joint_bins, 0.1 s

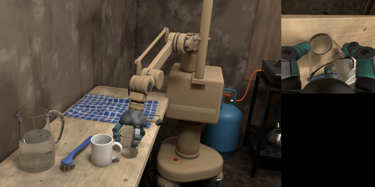R joints -78 82 108 0 69 15, 215 839 61, 8 35 -93, 45 82 35, 74, tips 0 -51 119, 39 22 119, -41 24 119. Torso joints 64. Camera -14 1713 592, 20 -91 -35, -97 -23 4

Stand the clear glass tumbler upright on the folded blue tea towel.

128 128 128 128 128 128 112 128 128 128 128 128 128 128 128 128 128
